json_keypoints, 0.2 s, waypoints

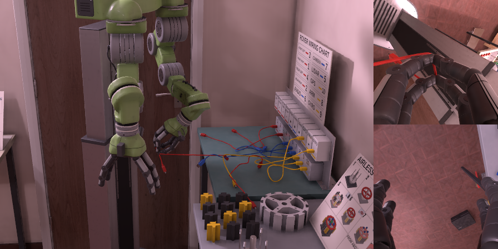R 298 -617 297, 0 0 -100, 100 7 0, 126, tips 18 -74 147, 18 74 147, -18 74 147, -18 -74 147. L 133 -61 143, -61 -16 -78, -61 -54 58, 0, tips 18 1 146, 18 -8 148, -18 -4 146, -18 3 147. Base. Camera 847 -1629 918, -33 87 -37, 93 36 1
{"right": {"points": [298.1, -616.7, 417.1, 224.9, -621.7, 297.3, 370.6, -611.4, 297.0], "thumb": [18.4, -73.8, 146.7], "index": [18.4, 73.7, 146.7], "middle": [-18.4, 73.7, 146.7], "ring": [-18.4, -73.7, 146.7]}, "left": {"points": [206.3, -41.9, 236.1, 127.0, -66.0, 148.8, 139.1, -55.2, 137.1], "thumb": [17.7, 1.0, 145.6], "index": [18.4, -7.6, 147.6], "middle": [-18.4, -4.0, 146.5], "ring": [-18.4, 3.5, 146.8]}, "base": [0.0, 0.0, 0.000]}

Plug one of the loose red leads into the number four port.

{"right": {"points": [296.9, -617.5, 416.7, 223.9, -623.2, 296.8, 369.6, -612.0, 296.6]}, "left": {"points": [197.1, -46.3, 246.5, 113.8, -73.1, 163.8, 125.4, -62.7, 151.2], "thumb": [19.0, -26.6, 126.1], "index": [18.4, 36.3, 114.6], "middle": [-18.4, 37.3, 112.9], "ring": [-18.4, -37.3, 113.1]}, "base": [-0.2, -0.2, 0.000]}
